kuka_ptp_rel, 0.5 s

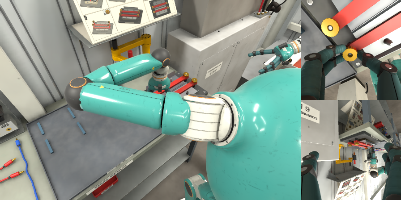R joints 13 59 27 119 110 -80 -138, 398 -284 152, 26 79 -56, -95 31 0, 126, tips 0 -75 146, 12 74 147, -12 74 147. L joints 75 81 -53 135 -94 88 -32, 363 238 73, 0 0 -100, -25 -97 0, 20, tips 0 19 145, 12 -18 145, -12 -18 146. Torso joints 412. Base. Camera -146 431 683, 64 -20 -74, -29 -96 0

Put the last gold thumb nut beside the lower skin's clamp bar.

R: PTP_REL {A1 -0.13, A2 -0.26, A3 -0.52, A4 -0.26, A5 -0.31, A6 0.04, A7 -0.33}
L: PTP_REL {A1 -0.50, A2 -0.35, A3 -0.66, A4 -0.08, A5 -0.70, A6 -0.36, A7 -44.75}
L: GRIP(5.3)
SET_torso({t1 2.3})
